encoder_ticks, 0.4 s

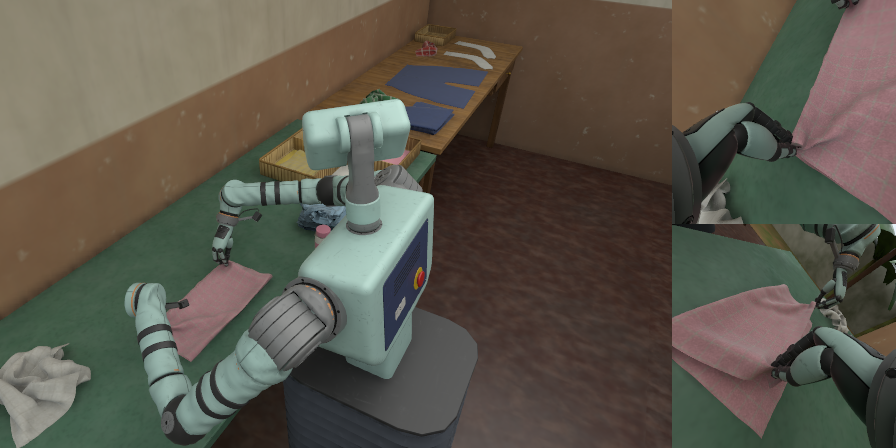R joints 55 37 -45 68 118 -85 -42, 535 -135 53, -1 0 -100, -6 100 0, 0, tips 12 36 104, 18 43 106, 3 39 105. L joints 34 28 -23 97 59 -85 30, 536 144 54, 0 0 -100, -87 50 1, 0, tips 11 -34 105, 19 -42 106, 4 -35 104. Torso joints 256. Base. Camera -255 678 1016, 37 -71 -60, -88 -47 2
2678,2473,1539,2827,3386,1076,1567,0,12,36,104,18,43,106,3,39,105,2434,2365,1782,3148,2719,1080,2392,0,11,-34,105,19,-42,106,4,-35,104,256,0,0,2048

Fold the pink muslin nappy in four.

2698,2411,1545,2691,3373,1081,1481,0,16,64,88,15,22,94,5,30,99,2455,2336,1772,3048,2662,1159,2356,0,16,-66,88,14,-19,94,5,-28,100,255,0,0,2048
